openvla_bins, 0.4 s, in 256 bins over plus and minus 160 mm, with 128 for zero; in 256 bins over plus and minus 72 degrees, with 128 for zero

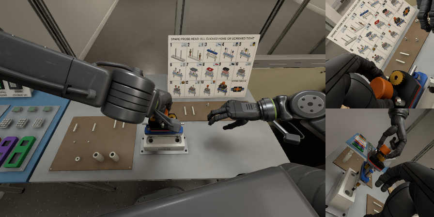R 181 51 423, -41 49 77, -89 -38 -24, 48, tips 13 9 104, 20 69 105, 5 70 105, -8 34 56, -18 32 50. L -1 20 393, 0 60 80, -41 73 -54, 26, tips 13 -20 104, 21 -58 105, 5 -59 105, -8 -34 48, -17 -32 45. Base. Head -13 53. Camera 536, 0 -60 -80

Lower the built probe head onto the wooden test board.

128 128 128 128 128 128 151 128 128 128 128 128 128 128 128 128 128 128 128 128 128 128 98 80 151 128 127 127 36 128 128 128 128 128 128 128 128 128 128 128 128 128 128 128 128 128 128 128 128
